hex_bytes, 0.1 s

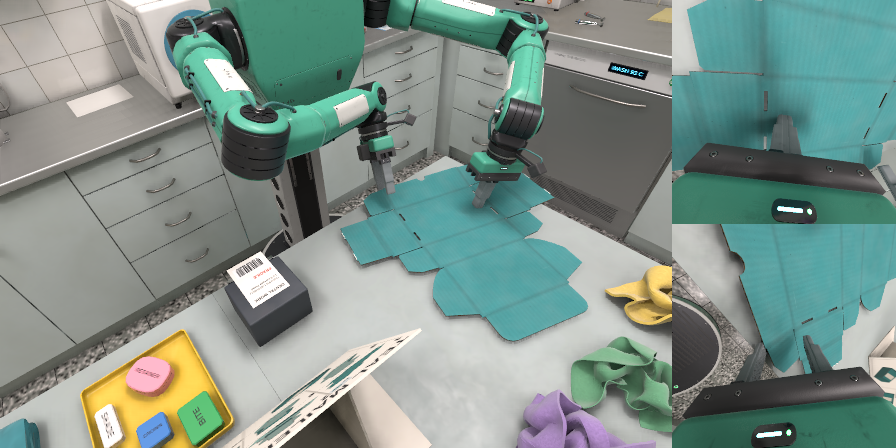R 64 579 733, 15 86 -48, 27 -50 -82, 56. L 279 610 689, -25 96 -8, -93 -27 -25, 0. Camera 625, -7 68 73, 100 10 0

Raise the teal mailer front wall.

7FC80180880280E7FF80B800800800800800800FFF
